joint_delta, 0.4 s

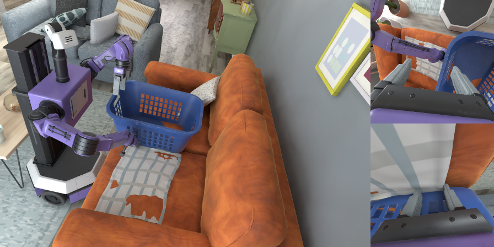R joints 104 28 51 109 -72 -26 -15, 452 13 27, 6 55 -83, -100 2 -7, 52. L joints 135 22 93 90 101 110 -139, 379 -35 465, 0 -31 -95, 0 95 -31, 94. Torso joints 401. Camera 713 -1031 1202, 3 76 -65, 98 13 18

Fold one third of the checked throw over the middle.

R491497495493492510496500 L499500500499500500499500
